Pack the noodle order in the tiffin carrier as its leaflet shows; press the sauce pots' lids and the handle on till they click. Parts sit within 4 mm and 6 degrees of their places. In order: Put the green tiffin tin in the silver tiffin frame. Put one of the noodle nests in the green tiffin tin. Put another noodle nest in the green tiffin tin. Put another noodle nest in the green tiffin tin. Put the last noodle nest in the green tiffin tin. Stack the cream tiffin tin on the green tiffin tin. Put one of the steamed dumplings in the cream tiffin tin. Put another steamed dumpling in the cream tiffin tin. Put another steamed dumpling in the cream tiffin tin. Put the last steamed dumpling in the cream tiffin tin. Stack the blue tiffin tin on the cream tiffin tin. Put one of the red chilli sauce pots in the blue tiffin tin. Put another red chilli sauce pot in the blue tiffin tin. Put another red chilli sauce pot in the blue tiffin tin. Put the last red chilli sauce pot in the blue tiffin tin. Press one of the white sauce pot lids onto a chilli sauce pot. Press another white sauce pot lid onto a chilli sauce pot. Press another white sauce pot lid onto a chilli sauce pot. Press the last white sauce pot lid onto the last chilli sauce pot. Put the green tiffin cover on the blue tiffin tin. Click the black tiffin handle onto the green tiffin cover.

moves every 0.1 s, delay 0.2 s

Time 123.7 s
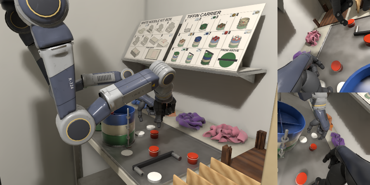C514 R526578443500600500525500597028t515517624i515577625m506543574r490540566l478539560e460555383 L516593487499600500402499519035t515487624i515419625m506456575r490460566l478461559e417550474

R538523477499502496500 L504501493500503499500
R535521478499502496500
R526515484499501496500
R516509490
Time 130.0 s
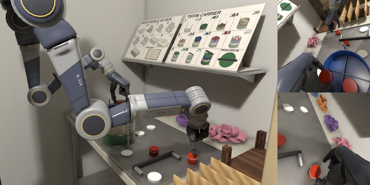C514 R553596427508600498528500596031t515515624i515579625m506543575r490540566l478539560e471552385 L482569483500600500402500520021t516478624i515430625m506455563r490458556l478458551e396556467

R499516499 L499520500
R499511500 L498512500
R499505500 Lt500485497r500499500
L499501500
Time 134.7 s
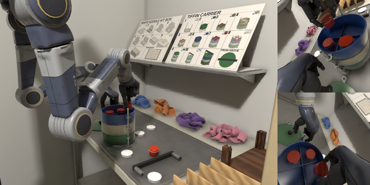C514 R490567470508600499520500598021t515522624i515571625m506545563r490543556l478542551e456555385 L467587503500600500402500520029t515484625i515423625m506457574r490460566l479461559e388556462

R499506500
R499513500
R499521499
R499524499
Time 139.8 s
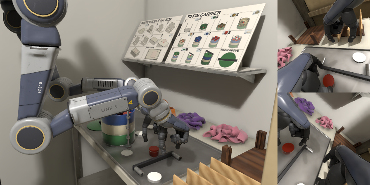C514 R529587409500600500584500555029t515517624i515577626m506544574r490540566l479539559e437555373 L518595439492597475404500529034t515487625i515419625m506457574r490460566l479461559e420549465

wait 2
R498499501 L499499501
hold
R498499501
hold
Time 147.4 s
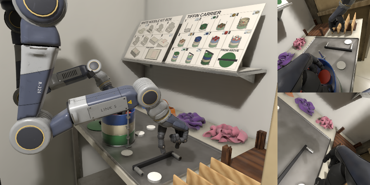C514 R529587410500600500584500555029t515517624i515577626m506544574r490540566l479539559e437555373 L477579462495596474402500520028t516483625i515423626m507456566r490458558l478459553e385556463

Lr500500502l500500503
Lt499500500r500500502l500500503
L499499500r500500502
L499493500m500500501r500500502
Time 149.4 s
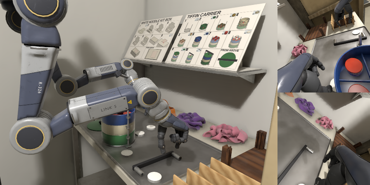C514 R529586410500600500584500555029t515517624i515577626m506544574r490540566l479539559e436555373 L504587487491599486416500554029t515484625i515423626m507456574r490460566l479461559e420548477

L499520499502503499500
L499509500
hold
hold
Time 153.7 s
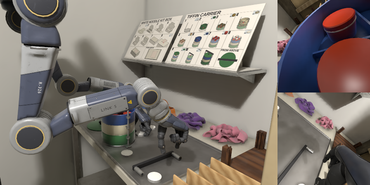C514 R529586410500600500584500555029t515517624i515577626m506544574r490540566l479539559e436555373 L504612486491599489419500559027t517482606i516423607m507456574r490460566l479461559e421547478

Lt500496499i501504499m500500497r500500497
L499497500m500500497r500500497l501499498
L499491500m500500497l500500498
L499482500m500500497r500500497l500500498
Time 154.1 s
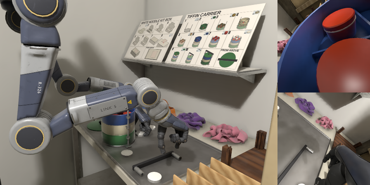C514 R529587410500600500584500555029t515517624i515577626m506544574r490540566l479539559e436555373 L504612486491599489419499559026t517481606i516424607m507456571r490460562l479461556e421547478

L499475499
L499471499m500500497r500499498l500499498
L498470500
L499470500
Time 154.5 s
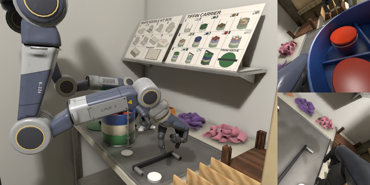C514 R529586410500600500584500555029t515517624i515577626m506544574r490540566l479539559e436555373 L504602486492599489419500559026t517481606i517424607m507456567r490460559l479460554e420548478

L499470500m500499499r500499499l500499499
L499469500
L499469500
L499470500
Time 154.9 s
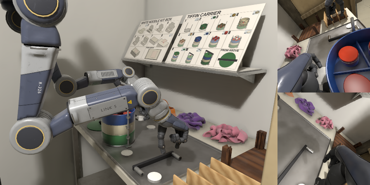C514 R529587410500600500584500555029t515517624i515577626m506544574r490540566l479539559e436555373 L504588486492599489419500559026t517481606i517424607m507455565r490459558l478459552e420548478

L499470499
L498471498
L494475495499498500500
L484484486499494500500
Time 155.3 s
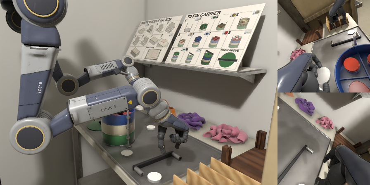C514 R529586410500600500584500555029t515517624i515577626m506544574r490540566l479539559e436555373 L504577486492599489419500559026t517481606i517424607m507455565r490459558l478459552e422547479

L474493477500490500500
L466501470500487500500
L461505466500485500500
L461506466500485500500
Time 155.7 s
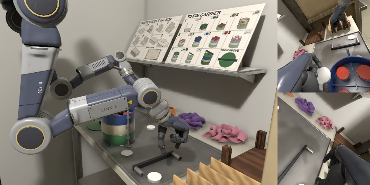C514 R529587410500600500584500555029t515517624i515577626m506544574r490540566l479539559e436555373 L496571479493599488413500549026t517481606i517424607m507455565r490459558l478459552e416550475

L465506469500486500500
L474505477500490500500
L484503486499494500500
L493501493499497501500
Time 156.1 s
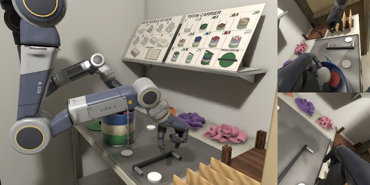C514 R529586409500600500584500555029t515517624i515577626m506544574r490540566l479539559e436555373 L480574464497599487404500529026t517481606i517424607m507455565r490459558l478459552e393556465

hold
hold
hold
L498503500497500501500
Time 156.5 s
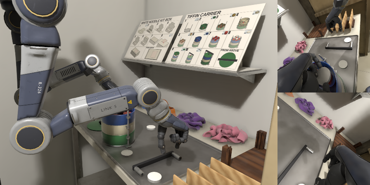C514 R529587410500600500584500555029t515517624i515577626m506544574r490540566l479539559e437555373 L477574462496599486403500525026t517481606i517424607m507455565r490459558l478459552e386556463

L498506500494500503500
L499509501493500504500
L500512501493500503500
L499511500495500502500
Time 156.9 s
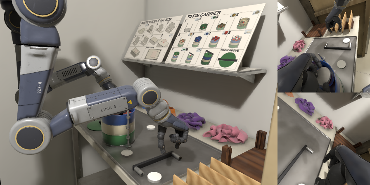C514 R529586410500600500584500555029t515517624i515577626m506544574r490540566l479539559e437555373 L477576462493598480403498525026t517481606i517424607m507455565r490459558l478459552e387556464

L499508500
L499506500
L499504500
L499503500
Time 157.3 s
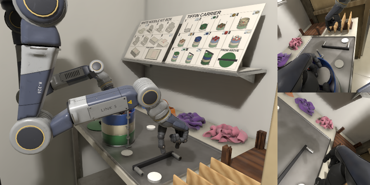C514 R529586410500600500584500555029t515517624i515577626m506544574r490540566l479539559e437555373 L477580462491596475403497525026t517481606i517424607m507455565r490459558l478459552e388556464

hold
hold
R494499504500502500500 L499501500t500499500i500502500
R488499508501505500500 L499499500t499500500i500500501
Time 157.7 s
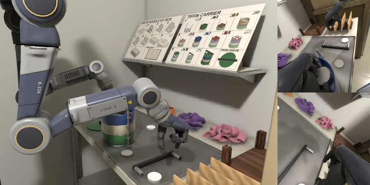C514 R529587410500600500584500555029t515517624i515577626m506544574r490540566l479539559e437555373 L477581462491596475403498525026t517481606i517424607m507455565r490459558l478459552e387556463

R479499515502509501500 Lt499501500i500498500
R471500522503513501500 Lt499503501i499497502
R466500526503515500500
R464500528503516501500 L499499500
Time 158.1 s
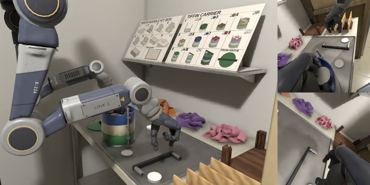C514 R522586415499600502589500546029t515517624i515577626m506544574r490540566l479539559e433555370 L477580462491596475403497525028t517482606i517423607m507455565r490459558l478459552e388556464

R463500528503517501500 L499494499
R464502527504517501500 L499487501
R467508525504517501500 L500478508501498500500t501501500i501501499
R470516523503517501500 L501472517502495500500t500502501m500501502r500500502l500500502
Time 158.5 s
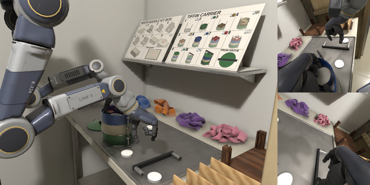C514 R506587427500600507597499522029t515517624i515577626m506544574r490540566l479539559e427552363 L477579462491596475403497525030t516483607i516421609m507455565r490459558l478459552e388556464

R474523520503516501500 L503472529503492500500i499500500m500501505
R479526516503515501500 L504476539504490500500i499499501m500501507r500501506l501502505
R485521510503511501500 L504482544504488500500m500500506
R491513506502507500500 L504488545504488500500m500500504r500501504l500500503
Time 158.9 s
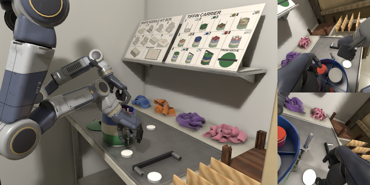C514 R494595437501599512600500498029t515517624i515577626m506544574r490540566l479539559e430553361 L478567472493597478401497516031t516485608i516421609m507456568r490459560l478459554e394556465

R495506502 L504499545504488501500l500500502
L505509546504487501500m500500501r500500502l500500502
L505514547505487500500m500500501
L504516547505488500500
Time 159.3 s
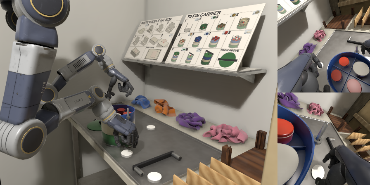C514 R490600440502599514599500489029t515517624i515577626m506544574r490540566l479539559e433554362 L481565493496598482400496497032t516485608i515420609m507456573r490460564l479461558e401555469

L504517547505488500500
L505517546505487500500
L505517546505487500500
L505517546505488500500
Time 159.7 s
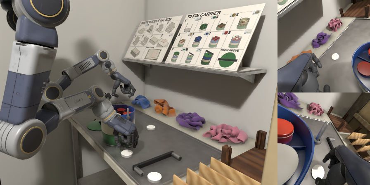C514 R490600440502599514599500489029t515517624i515577626m506544574r490540566l479539559e433553362 L483572515498599488403496477032t516485608i515420609m507456574r490460566l479461559e405554472

L505517547505488500500e514495508
L505517547505487500500
L505516544505488500500
L504514540505489500500
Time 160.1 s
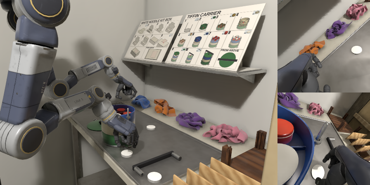C514 R490600440502599514599500489029t515517624i515577626m506544574r490540566l479539559e433553362 L486580536499600494409497459032t516485608i515420609m507456574r490460566l479461559e410552476

L503511529504492499500
R499500499 L502506517503495499500
L501502507
L500500501501499500500
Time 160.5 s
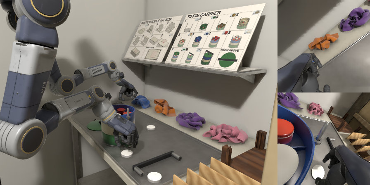C514 R491600440502599514599500489029t515517624i515577626m506544574r490540566l479539559e433553362 L487586552500600499416499446032t516485608i515420609m507456574r490460566l479461559e415549482

hold
hold
hold
hold
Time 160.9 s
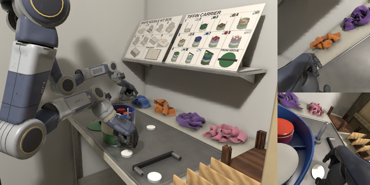C514 R490600440502599514599500489029t515517624i515577626m506544574r490540566l479539559e433553362 L488587553500600500417500445032t516485608i515420609m507456574r490460566l479461559e416549482

hold
R500500499 L500499498
hold
L500499499
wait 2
Rt500499500i500501500
Rt500493501i500508501
Rt500483501i500518500
Rt500476499i500524498
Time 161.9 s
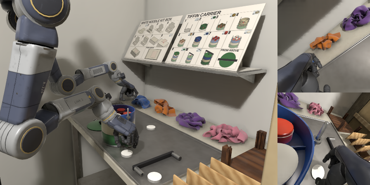C514 R491600440502599514599500489029t515516624i515577626m506544574r490540566l479539559e432553362 L488587553500600500417500445032t516485608i515420609m507456574r490460566l479461559e416549482

Rt501479498i501519497
hold
hold
Ri500501500
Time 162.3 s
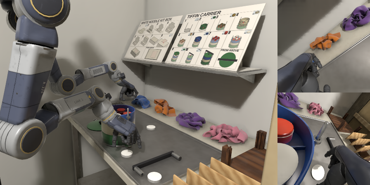C514 R491600440502599514599500489065t515493624i515602624m506544574r490540566l479539559e432553362 L488586553500600500417500445032t516485608i515420609m507456574r490460566l479461559e416549482

hold
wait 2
R500500499t499507501i499492502
R500501499t499511501i499489502
R499503499t500514500i500487501
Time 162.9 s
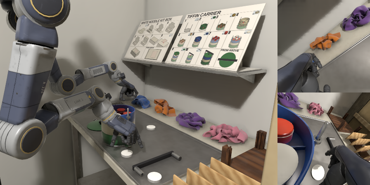C514 R491600440502599514599500489071t515488623i516606624m506544574r490540566l479539559e432553362 L488586553500600500417500445032t516485608i515420609m507456574r490460566l479461559e416549482

R499503499t500512496i500489495
R499503500t500511489i500490490
R500503500t500506492i500495492
R500503499t500502495i500496493
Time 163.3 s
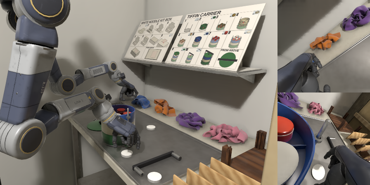C514 R491601440502599514599500489044t515506622i515587623m506544574r490540566l479539559e432553362 L488587553500600500417500445032t516485608i515420609m507456574r490460566l479461559e416549482

R500503499t500503495
R499503499t500505498i500497500m500500499l500500499
R499503500t500502496i500499496m500499500l500499500
R499503499t500502500i500498499l500499500
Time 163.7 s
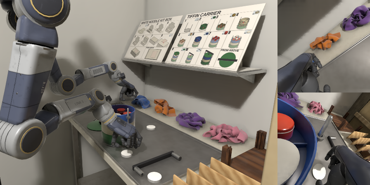C514 R491603440502599514599500489036t515512613i515582614m506544574r490540566l479539559e432553362 L488587553500600500417500445032t516485608i515420609m507456574r490460566l479461559e416549482

R500503499t500504500i501495499m500500498r500500498l500500498
R500504499t500499500i500499500m500501500r500500501l500501500
R499504499t500502499i500497498m500500499r500500499l500501500
R499508500t500505499i500496498m500500497r500500497l500501498
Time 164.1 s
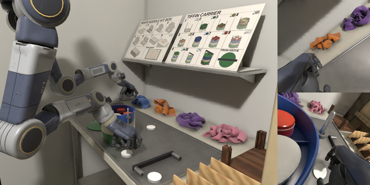C514 R491604440502599514599500489031t515515612i515579613m506543573r490540565l479539559e432553362 L488586553500600500417500445032t516485608i515420609m507456574r490460566l479461559e416549482

R499513500t500498498i500503499m500500501r500500501l500500501
R500514499r500500502
R500511499r500500502l500500502
R499506499
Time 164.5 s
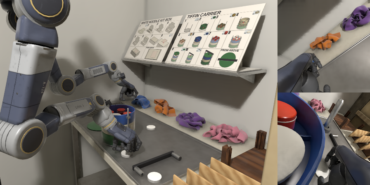C514 R490608440502599514599500489027t515518611i516576611m506544571r490540564l478540558e433554363 L488586553500600500417500445032t516485608i515420609m507456574r490460566l479461559e416549482

Rl501500500
R499502499
hold
Rt501504498i500496497
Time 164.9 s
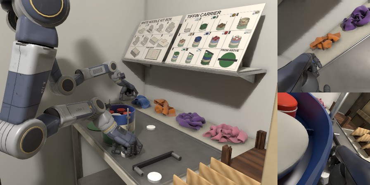C514 R491611440502599514599500489033t515514609i515580611m506544574r490540566l479539560e433554363 L488586553500600500417500445032t516485608i515420609m507456574r490460566l479461559e416549482

Rt502505498i501495497
R499502499t501505498
R499501500t501503499i501496499
R499501499t500502499i500497499
R500501499t500503500i500495499m500500497r500500497l500500497
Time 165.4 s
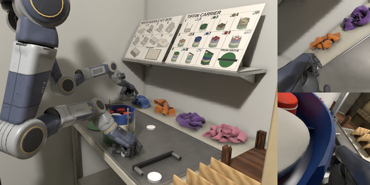C514 R491612440502599514599500489027t516517607i516576608m506544574r490540566l479539560e433554363 L488587553500600500417500445032t516485608i515420609m507456574r490460566l479461559e416549482

hold
R500501499t500504500i501495499m500500497r500500497
Rm500500497r500500497l500500498
R498496500m500500497l501500498
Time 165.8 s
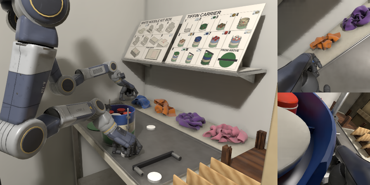C514 R491612440502599514599500489026t516518607i516575608m506544571r490540563l479539557e433554363 L488586553500600500417500445032t516485608i515420609m507456574r490460566l479461559e416549482

R496489500m500500497r500500497l501501498
R492475502t500504499m500500497l500501498
R486463505
R481455507500501500500m500500497r500501498l500501498
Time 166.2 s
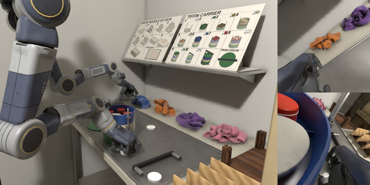C514 R489606441502599514599500489026t516518607i517575608m506544567r490540560l479540554e433553362 L488587553500600500417500445032t516485608i515420609m507456574r490460566l479461559e416549482

R479451507
R478450508
R478451508500501501500m500501500r499502499
R480454510
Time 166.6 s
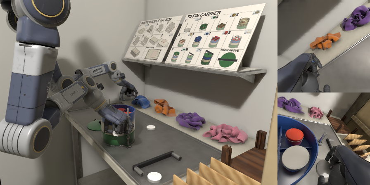C514 R480585444502599514599500488026t516518607i517575608m506544564r490541558l479541552e438555365 L488586553500600500417500445032t516485608i515420609m507456574r490460566l479461559e416549482

R483460515
R493475525
R503490536499501500500e529495545
R509502545e520492544
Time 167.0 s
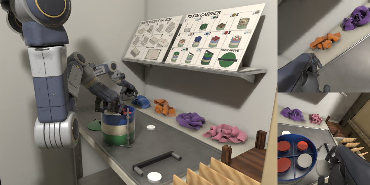C514 R473570450502599515599500487027t516518607i517575608m506545565r490542557l479541552e450556375 L488586553500600500417500445032t516485608i515420609m507456574r490460566l479461559e416549482

R512508549
R515510548501501500500
R514510544
R510507533
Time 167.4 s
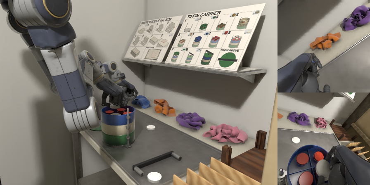C514 R478571470502599513599500486027t516518607i517575608m506545565r490542557l479541552e461553394 L488587553500600500417500445032t516485608i515420609m507456574r490460566l479461559e416549482

R506504520
R503502509
hold
hold
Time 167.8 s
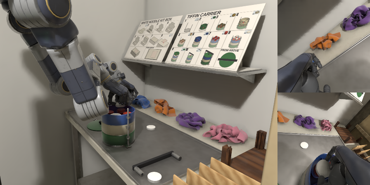C514 R482574483502599513599500485027t516518607i517575608m506545565r490542557l479541552e465547406 L488587553500600500417500445032t516485608i515420609m507456574r490460566l479461559e416549482

hold
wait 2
R500500498
hold
R500499498
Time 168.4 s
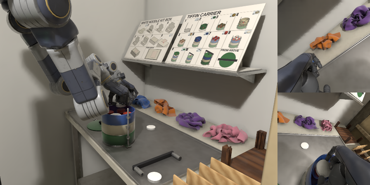C514 R482574483502599514599500485027t516518607i517575608m506545565r490542557l479541552e465547406 L488587553500600500417500445032t516485608i515420609m507456574r490460566l479461559e416549482

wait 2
R500503499500501500500
R500507499500502500500
R500510498500503500500
R500511498
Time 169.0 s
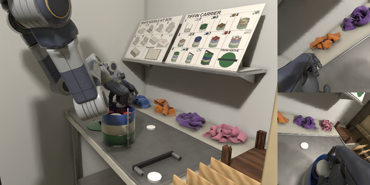C514 R482575483502599514599500485027t516518607i517575608m506545565r490542557l479541552e465548406 L488587553500600500417500445032t516485608i515420609m507456574r490460566l479461559e416549482

R499509498500501500500
R499506499
R500504499
R500503499
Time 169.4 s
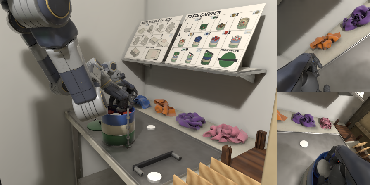C514 R482579483503599513598500482027t516518607i517575608m506545565r490542557l479541552e464548405 L488587553500600500417500445032t516485608i515420609m507456574r490460566l479461559e416549482

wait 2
R499500499t500503500i500497500 Lt499501501i500499501
Rt500501500i500499500
Rt500499500i500501500
Rt499498501i500502500
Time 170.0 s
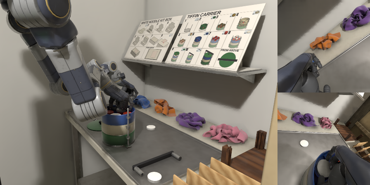C514 R482580483503599514598500482027t516518607i516576608m506545565r490542557l479541552e464548405 L488587553500600500417500445033t515486609i515419610m507456574r490460566l479461559e416549482

Rt499496502i499503501
R500499498i500502501
R501495496500499500500i500502501
R503489493500498500500 L500499498
R507484482500494500500 L503500493500498500500
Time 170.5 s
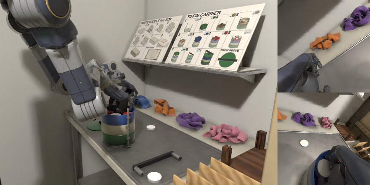C514 R482581483503599513598500482031t515515608i516578608m506545565r490542557l479541552e464548405 L488587553500600500417500445033t515486609i515419610m507456574r490460566l479461559e416549482

R511481470500489500500m500499504r500500502l500499502 L508502486499495499500
R515481461500486500500m500499506r501497504l500500503 L515503474499491498500
R518482455500484500500m500499507r500498506l500500503 L521505464499487498500
R519483453500483500500m500500505l500500503 L525507458498484498500
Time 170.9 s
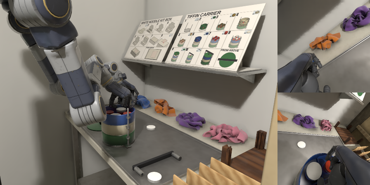C514 R485574476501599513600500491032t515514608i516579609m506544566r490542558l478541553e464551397 L490587551501600499419500442033t515486609i515419610m507456574r490460566l479461559e416549480

R519483454500483499500m500500503r500501503l501498504 L527507457498483497500
R518485455500483499500i499500500m500500502r500500502 L527508457498484497500
R517490456500483500500r500500502 L526508457498484497500
R516503458499483500500l500500501 L526508457498483497500
